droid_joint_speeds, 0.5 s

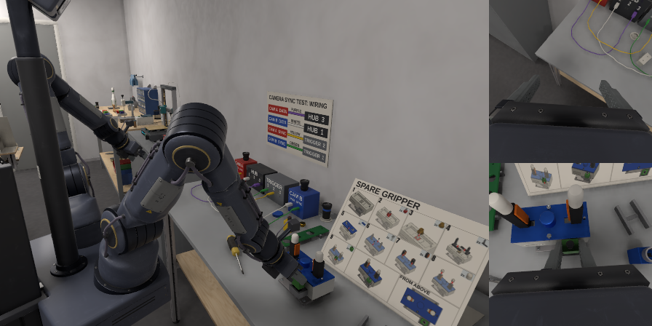R joints 88 25 45 130 15 -17 121, 375 -460 951, 61 -20 -76, -32 -95 0, 29. L joints -108 10 -134 131 21 8 140, 411 356 1100, 66 12 -75, 18 -98 0, 110. Torso joints 590. Base. Camera -255 -834 1497, 71 64 -30, 67 -74 0

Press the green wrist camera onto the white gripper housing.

[-0.02, 0.09, -0.03, 0.00, -0.03, -0.09, -0.03, 1.00, 0.00, 0.00, 0.00, 0.00, 0.00, 0.00, 0.00, 0.00, 0.000, 0.000, 0.000, 0.000]
